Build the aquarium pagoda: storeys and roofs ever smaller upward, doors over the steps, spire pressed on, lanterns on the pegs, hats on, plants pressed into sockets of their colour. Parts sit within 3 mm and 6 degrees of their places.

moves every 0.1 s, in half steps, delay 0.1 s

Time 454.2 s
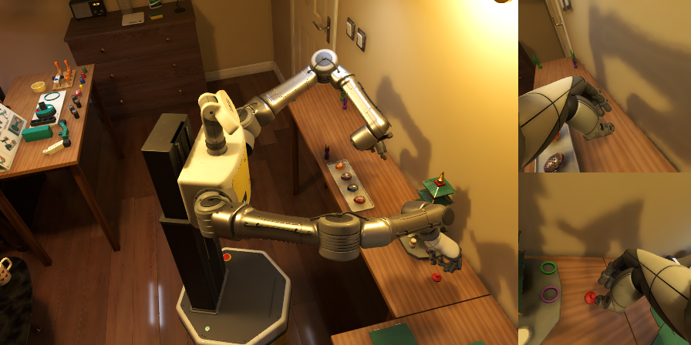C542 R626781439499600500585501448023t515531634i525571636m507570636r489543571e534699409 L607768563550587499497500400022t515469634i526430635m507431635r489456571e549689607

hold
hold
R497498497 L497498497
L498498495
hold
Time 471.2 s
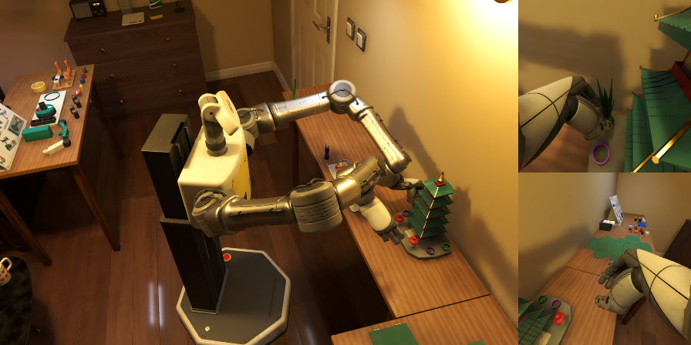C542 R588752450549587510519500402022t515531634i525570635m506569635r489543572e518669408 L632789508534586463426500433006t516465633i517434635m507451568r489453560e563709581

L497524503t503463482
Lt503464482
Lt504463482i507539479
L497512501t504463482
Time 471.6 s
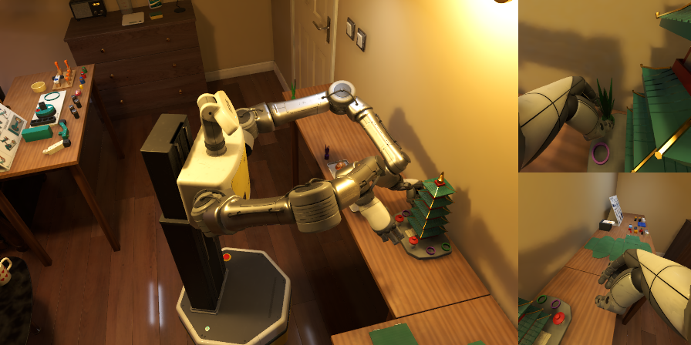C542 R588752450549587510519500402022t515531634i525570635m506569635r489543572e519669408 L632790508534586462426500433006t516465633i517434635m507451568r489453560e563709581

L497502501t504463482
L497500501t504463483
Lt504463482
Lt504463482
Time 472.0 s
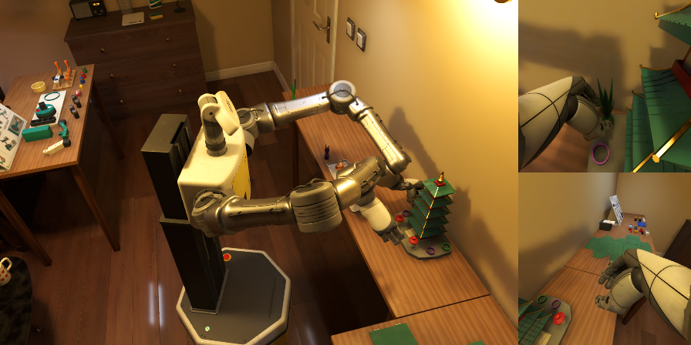C542 R588752450549587510519501402022t515531634i525570635m506569635r489543572e518669408 L632789508534586463426500433006t516465633i518434635m507451568r489453560e563709581

Lt504463482
L497498501500500500500t504463482
Lt504463482
Lt504463482
Lt504463482
Lt504463482
Lt504463482
Lt504463482
Lt504463482
Lt504464483i507537480
Lt502482494i503519493
Lt500501500i501500500
Li500499500
hold
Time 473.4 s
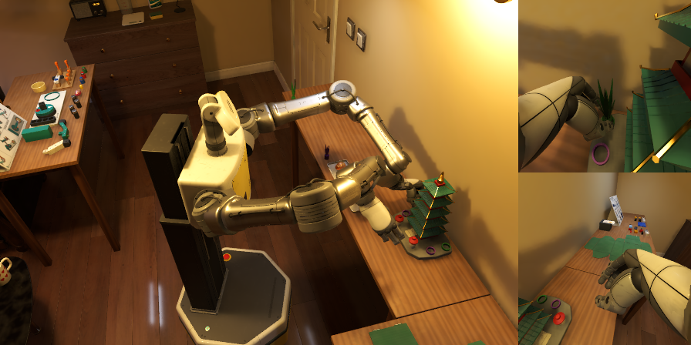C542 R588752450549587510519500402022t515531634i525570635m506569635r489543572e518669408 L632789508534586463426500433008t516466633i518433636m507451567r489453560e563709581

L498498499t500500499i499500500
Lt500501500i500499500
Lt499505500i500495500m500500501r500501501
Lt499507500i500493499m500501505r500502505
Lt499505501i499495500m500501506r500503507
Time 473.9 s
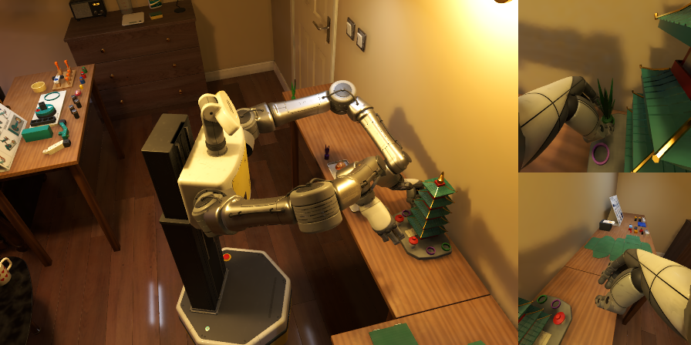C542 R588752450549587510519500402022t515531634i525570635m506569635r489543572e518669408 L632789508534587463426500433014t515470633i517429636m507452568r489454561e563709581

Lt500502501i499498500m500500506r500502507
L492490508m500500507r500501505
L482478518t500499500m500500502r500500504
L470466531m499500502
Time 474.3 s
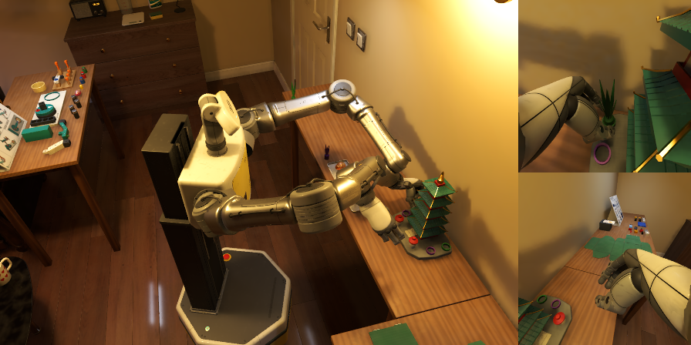C542 R588752450549587510519501402022t515531634i525570635m506569635r489543572e518669408 L631788510534587463426500433019t515474634i516425635m507453577r489456569e563708582

L463456543500502500500m499500502
L457456558501504503500m500501503
L451464571501506503500m500500502
L447472580500508500500
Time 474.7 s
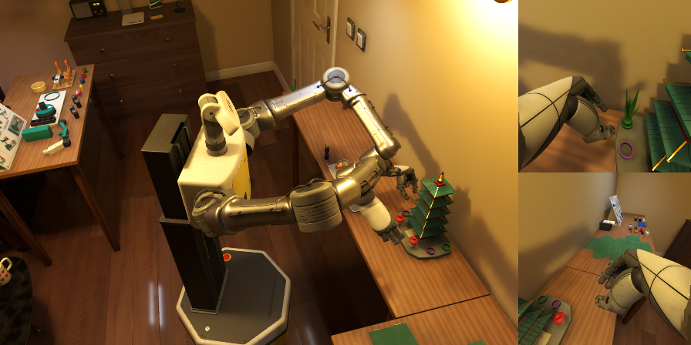C542 R588752450549587510519501402022t515531634i525570635m506569635r489543572e518669408 L623780520533587462425500434018t515473634i516425635m507453579r489456571e559701593

L444478587500508500500m500500501
L442482593499510502500
L441484595501510503500
L441484595502510501500e426480590
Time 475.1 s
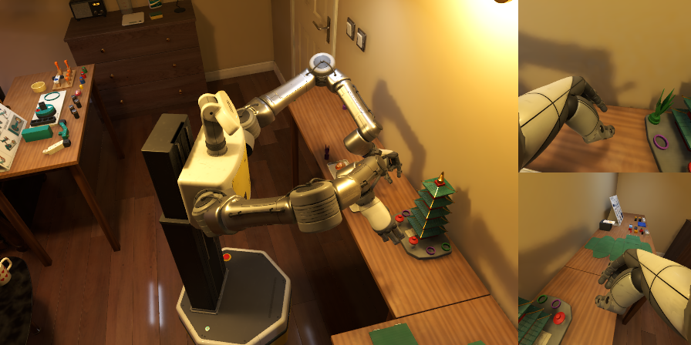C542 R588752451549587510519501402022t515531634i525570635m506569635r489543572e518669408 L611775539530586460420500439018t515473634i516425635m507453580r489456571e548696613

L442484593502510501500
L442482593499510502500
L442482593499510502500
L442484593500510500500
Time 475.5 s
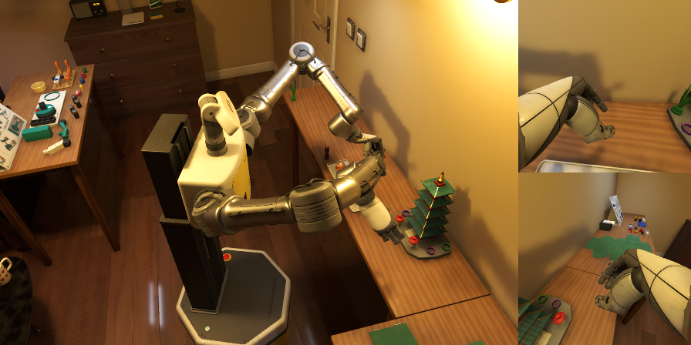C542 R588752451549587510519500402022t515531634i525570635m506569635r489543572e518669408 L599772559527586458416500445018t515473634i516425635m507453580r489456571e529693633

L442484593502510501500
L441484590502510501500
L441482590499510502500
L443482591499510502500
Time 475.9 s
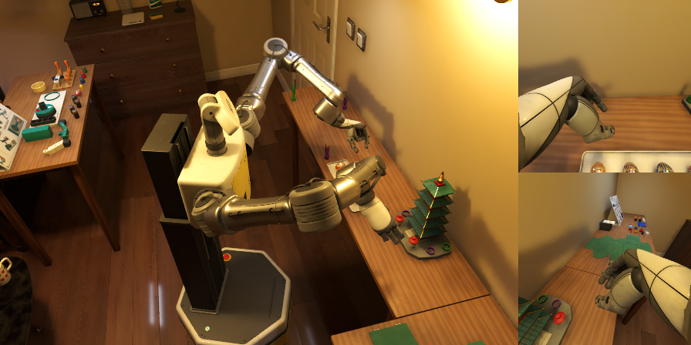C542 R588752451549587510519500402022t515531634i525570635m506569635r489543572e518669408 L586769579524587457413500452018t515473634i516425635m507453580r489456571e504693649

L443482591500510500500
L441488590500510500500
L436496586499512502500e376518511
L429510577499512502500
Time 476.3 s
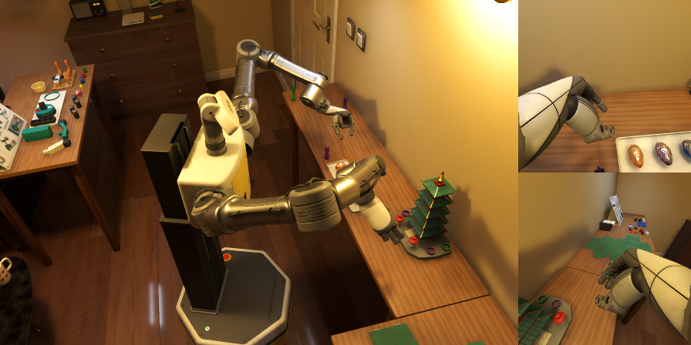C542 R588752451549587510519500402022t515531634i525570635m506569635r489543572e518669408 L573766598521587455409500458018t515473634i516425635m507453580r489456571e474696656

L424530564498512499500
L421548543500510500500
L427558524500510500500e443510491
L445558501e473510497
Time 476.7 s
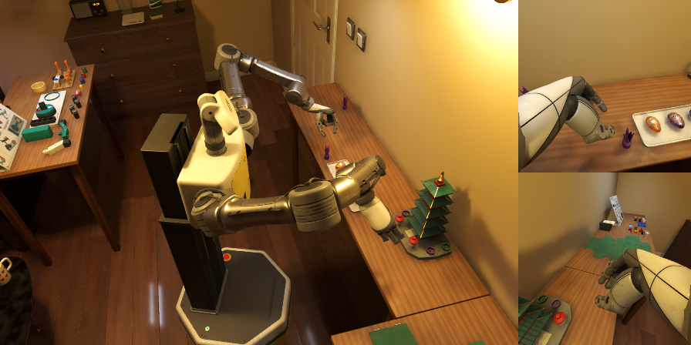C542 R588752451549587510519500402022t515531634i525570635m506569635r489543572e518669408 L557774610517587454406500466018t515473634i516425635m507453580r489456571e451698655

L471550486498504499500
L489532485
L498512490
L497500497501500503500
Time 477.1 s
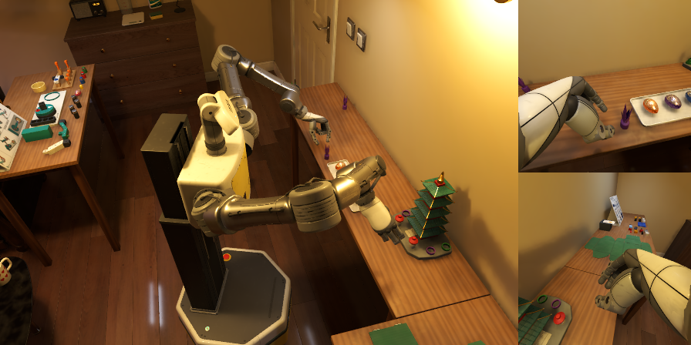C542 R589752451549587510519500402022t515531634i525570635m506569635r489543572e518669408 L552783609516586453405500468018t515473634i516425635m507453580r489456571e449700655

L496498498
hold
hold
hold
hold
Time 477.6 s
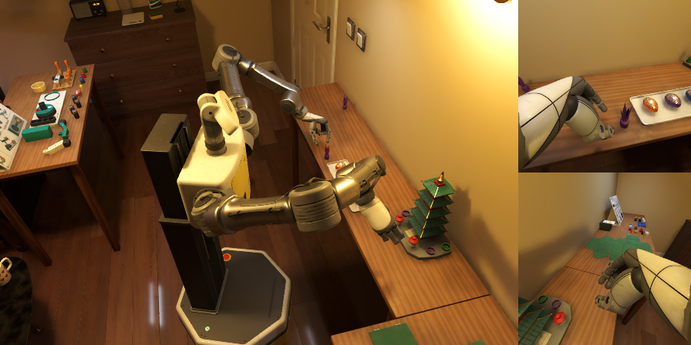C542 R588752451549587510519500402022t515531634i525570635m506569635r489543572e518669408 L552783608515587453405499468018t515473634i516425635m507453580r489456571e450699655

hold
L499496497
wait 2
L498500495t500501500
L502512484t500504500i500497500
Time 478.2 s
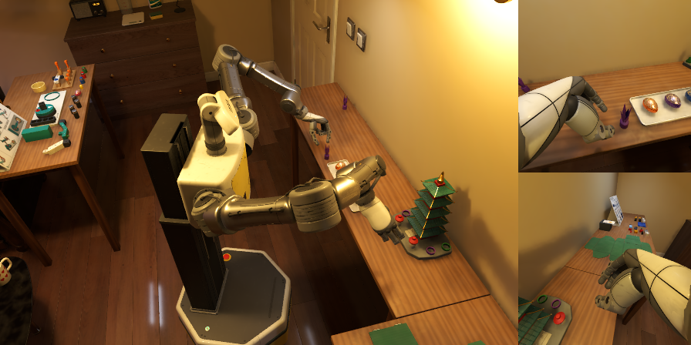C542 R588752451549587510519500402022t515531634i525570635m506569635r489543572e518669408 L552783608515587453405499468018t515473634i516425635m507453580r489456571e450699655

L510524472
L513532464i500497500
L513534462e558516511
L509530467501500498500e558506507
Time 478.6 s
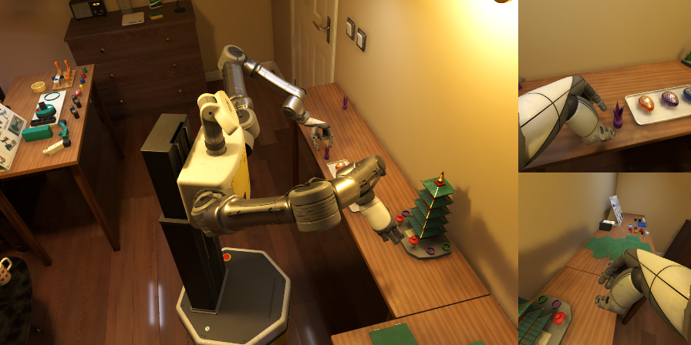C542 R588752451549587510519500402022t515531634i525570635m506569635r489543572e518669408 L554788603515587452405499468023t514477634i517422635m507453580r489456571e457702657

L506522474e549500503
L502510486e530496502
Le515496500
hold
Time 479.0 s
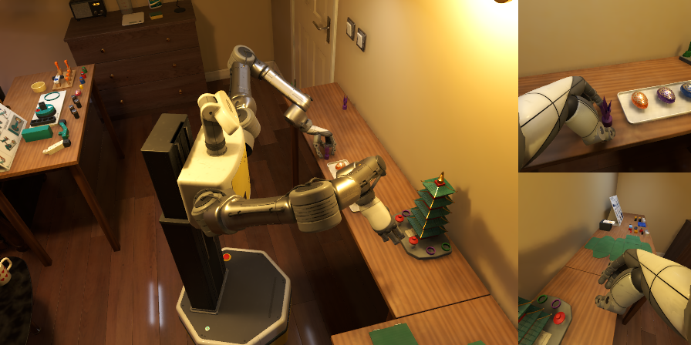C542 R588752451549587510519500402022t515531634i525570635m506569635r489543572e519669408 L556794598516586452405500469024t514477634i517421635m507453580r489456571e466703658

hold
Lt500498500i499502500
Lt501494500i500505500
Lt501491500i500508500
Lt502490500i501510500
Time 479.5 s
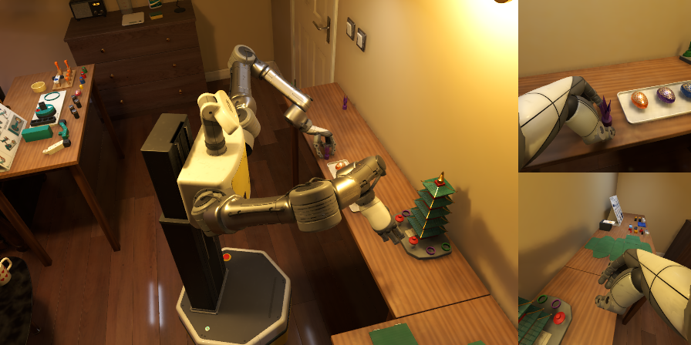C542 R588752451549587510519500402022t515531634i525570635m506569635r489543572e519669408 L556794598516587453405500468021t514475634i516423636m507453580r489456571e466702658

Lt502490500i501511500
Lt500498499i500504499
Lt501485495i502516494m500500498r500500498
Lt503470487i505530486m500500496r500500497
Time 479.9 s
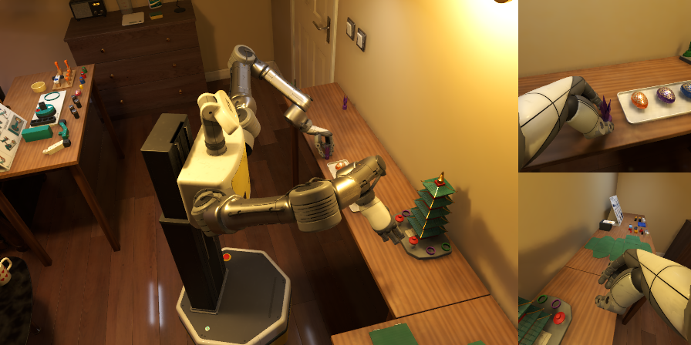C542 R588752451549587510519500402022t515531634i525570635m506569635r489543572e519669408 L556794598516587453405500468008t516467634i517432636m507453580r489456571e466702658

Lt505461481i507536481r500500497
Lt505462482m500500497r500500497
Lt504463482i506537481m500500497r500500497
Lt504463482m500500497r500500497
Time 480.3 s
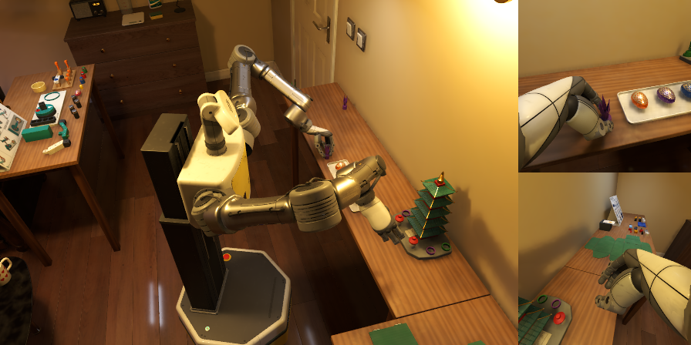C542 R588752451549587510519500402022t515531634i525570635m506569635r489543572e519669408 L556794598516587453405500468005t516464633i517434635m507453576r489456568e466703658

Lt504463482i507537480m500500497r500500497
Lt504464482m500500497r500499497
Lt504464482m500500497r500499497
Lt504463482m500500497
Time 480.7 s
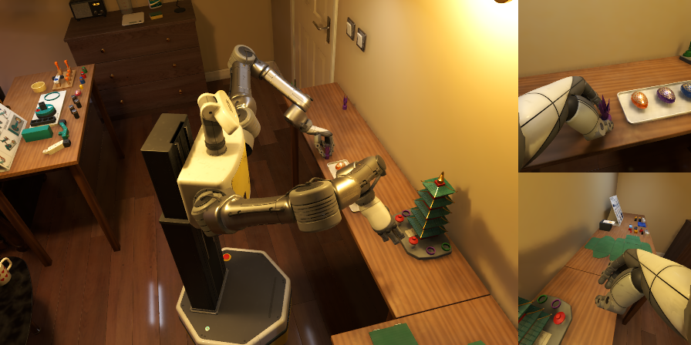C542 R588752451549587510519500402022t515531634i525570635m506569635r489543572e519669408 L556794598516587453405500468005t516464633i517433635m507453572r489456564e466703658

L498494499t504464482m500499497r500499498
L499478497t504464482
L502460494t504463482m500499498r500499499
L511444479500496500500t504464482m500499499
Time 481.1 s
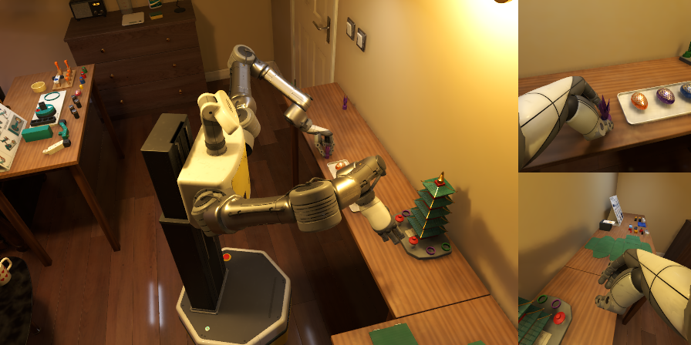C542 R588752451549587510519500402022t515531634i525570635m506569635r489543572e519669408 L556792598516587453405500468005t516464633i517433635m507452568r489454561e466702658

L521436459500494500500t504464482
L532430444500492500500t504464482
L538430435500490500500t504464482
L543436429500488500500t504464482
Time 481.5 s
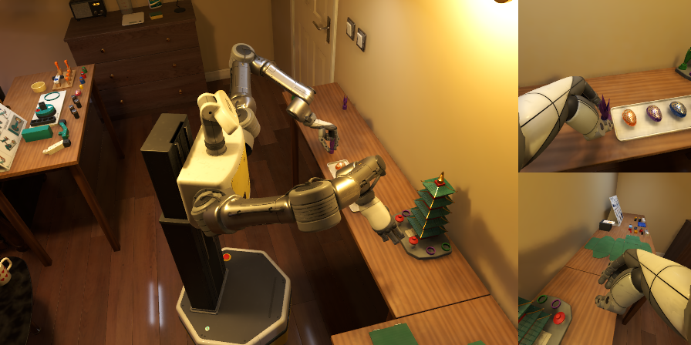C542 R588752451549587510519500402022t515531634i525570635m506569635r489543572e519669408 L560781592517587453406500465006t516464633i517433635m507451567r489454560e468700658

L546446421500488500500t504464482
L550462417501488498500t504464482
L552480411501488498500t504464482
L553496409500488500500t504464482e654448421
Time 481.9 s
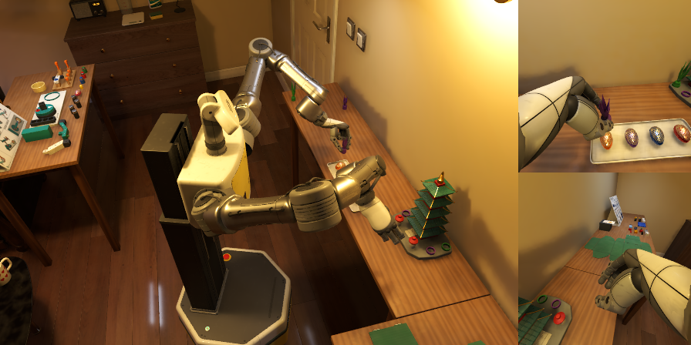C542 R588752451549587510519500402022t515531634i525570635m506569635r489543572e519669408 L571768575522587455410500456006t516464633i517433635m507451567r489454560e492693653

L552508411500488500500t504464482e647456407
L552514411501488498500t504464482e636472401
L549520412501488498500t504464482e625492398
L552520411501490498500t504464482e611500394
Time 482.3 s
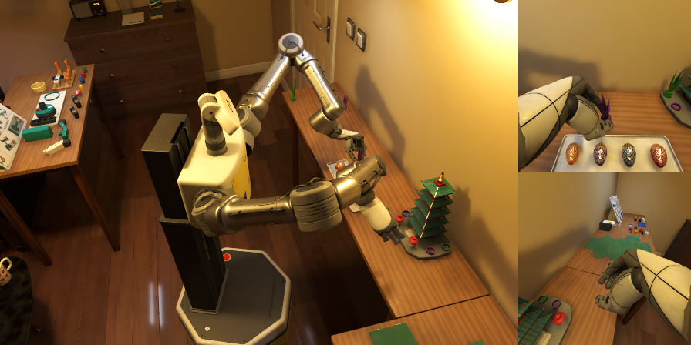C542 R588752451549587510519500402022t515531634i525570635m506569635r489543572e519669408 L583769556525587457415499448006t516464633i517433635m507451567r489454560e523684635

L552518411501490498500t504464482e596506393
L552518411501488498500t504464482e586512393
L552518411500488500500t503464482e575520397
L551520413500488500500t503464482e564522397
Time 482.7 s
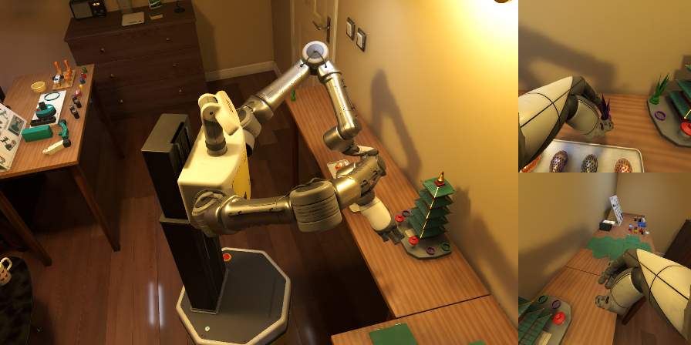C542 R588752451549587510519500402022t515531634i525570635m506569635r489543572e518669408 L596774537529587460419500441006t516464633i517433635m507451567r489454560e544685612

L551518413499490497500t503464482
L550520421501490498500t503464483
L546522430500492500500t503464483
L537524446t503464482
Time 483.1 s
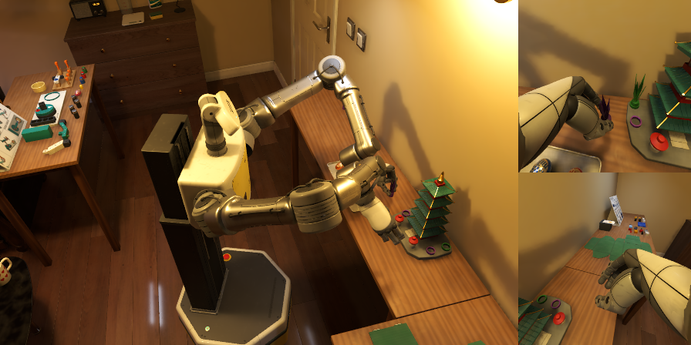C542 R588752450549587510519500402022t515531634i525570635m506569635r489543572e518669408 L607779518532587463424500435006t516464633i517433635m507451567r489454560e556690591

L527522466499498497500t503464482
L515512485t503464482
Lt503464483
Lt503464483
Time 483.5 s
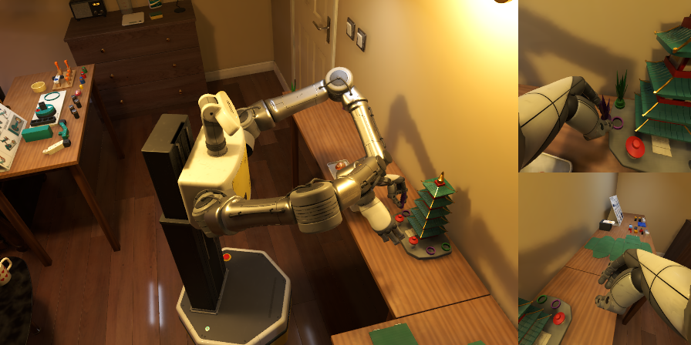C542 R588752450549587510519500402022t515531634i525570635m506569635r489543572e518669408 L614783510533587463426500433006t516464633i517433635m507451567r489454560e560695581

L497498501t503464483
Lt503464482
Lt503464482
Lt503464483
Lt503464483
Lt503464483
L497498503t503464483
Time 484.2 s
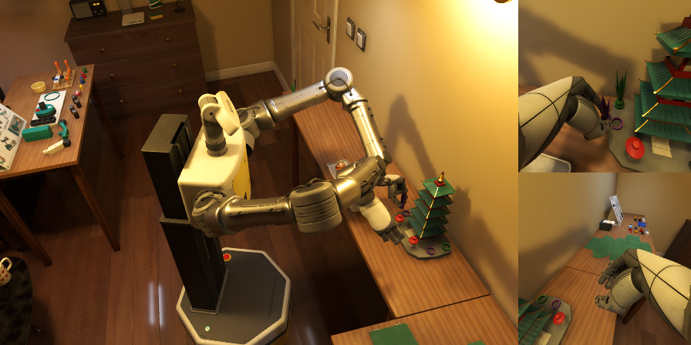C542 R588752450549587510519500402022t515531634i525570635m506569635r489543572e518669408 L614784509534587463426500433006t516464633i517433635m507451567r489454560e560695582

Lt503464483
Lt503464483
Lt503464483
Lt503464483
L504500495t503464483
L513506484t503464483
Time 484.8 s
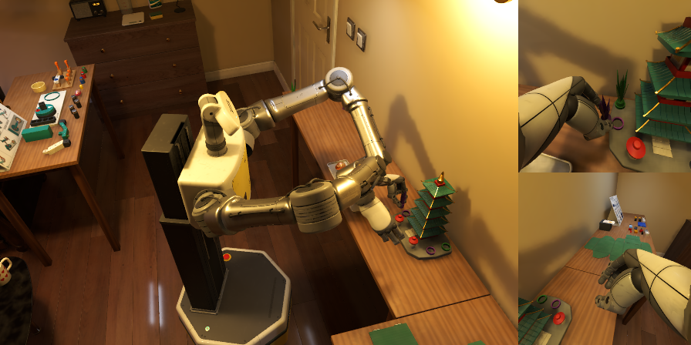C542 R588752450549587510519500402022t515531634i525570635m506569635r489543572e518669408 L614784510534587463426500433006t516464633i517433635m507451567r489454560e560695582

L515508480t503464483
L511506483t503464483
L507502488t502464483
L504500491t502464483
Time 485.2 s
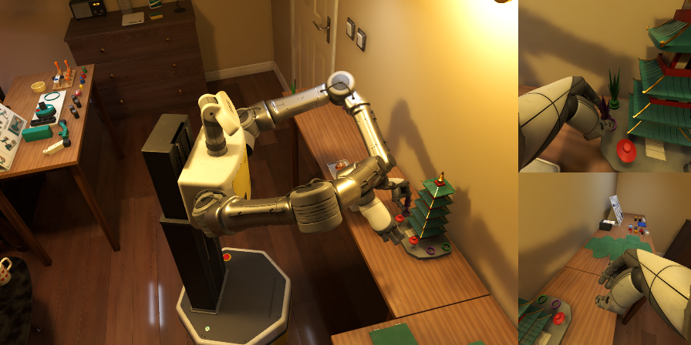C542 R588752450549587510519500402022t515531634i525570635m506569635r489543572e518669408 L617786506533587463426500433006t516464633i517433635m507451567r489454560e561697578

L502504494t502464483
L501512498t502464483
L500514500t502464483
L497512501t502464483
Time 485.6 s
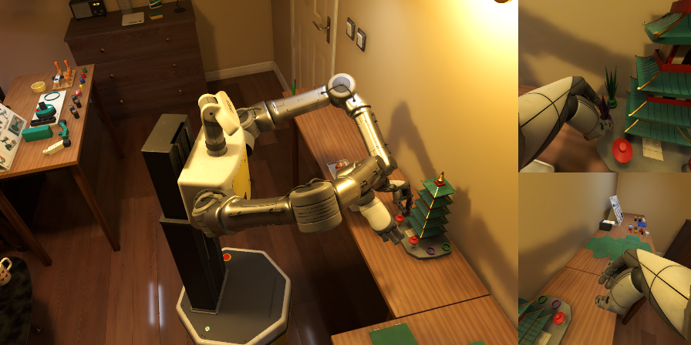C542 R588752450549587510519500402022t515531634i525570635m506569635r489543572e518669408 L618787505534587463426500433006t516464633i517433635m507451567r489454560e562699577

L497514503t502464483
L497516501t502464483i507538480
L497516503t502464483
L497520503t502464483
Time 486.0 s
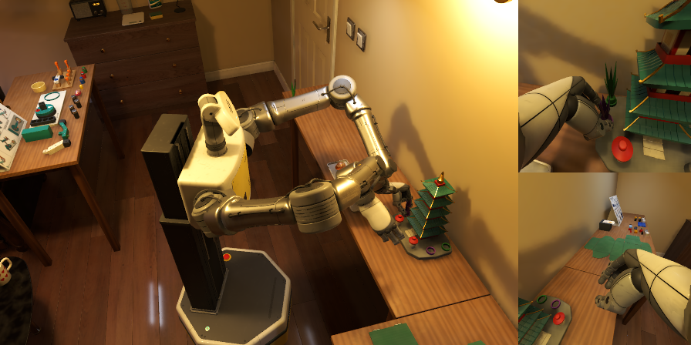C542 R588752450549587510519500402022t515531634i525570635m506569635r489543572e518669408 L618789505534586463426500433006t516464633i517433635m507451567r489454560e562701576

L497524503t502464483
Lt504464482
L497516503t504464482
L497504501t504464482i506538480
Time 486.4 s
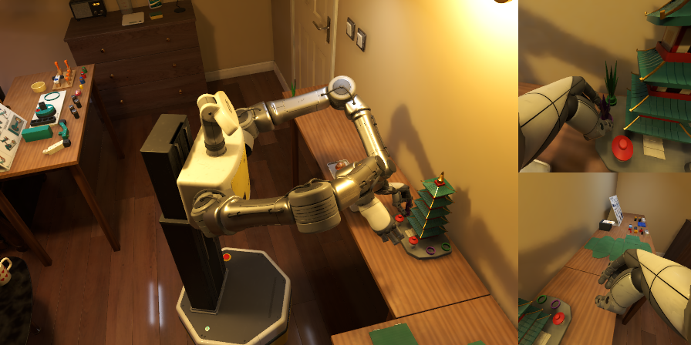C542 R588752450549587510519500402022t515531634i525570635m506569635r489543572e518669408 L618790505535586463426501433005t516463633i518433635m507451567r489454560e563701576

L499500502t504464483
L497500501t504464482
Lt504463482
Lt505463482
Lt504464482
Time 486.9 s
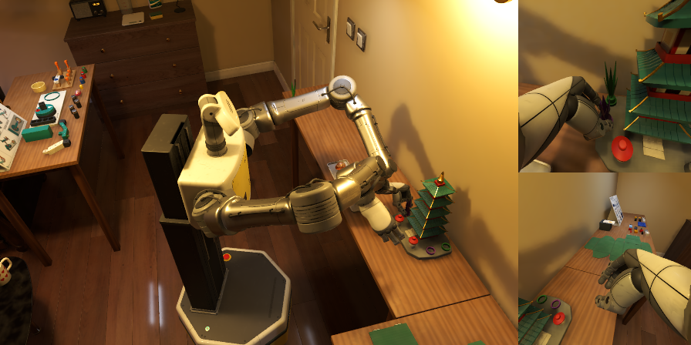C542 R588752450549587510519501402022t515531634i525570635m506569635r489543572e518669408 L618790505534586463426500433005t516464633i518433635m507451567r489454560e562701576

L497498501t504464482
Lt504464482
Lt504463482
Lt504463482
Lt504463482
Lt504463482
Lt504463482
Lt504463482
Lt502473489i504528488
Lt501492498i501509498
Lt500501500i499500500
Li499500500
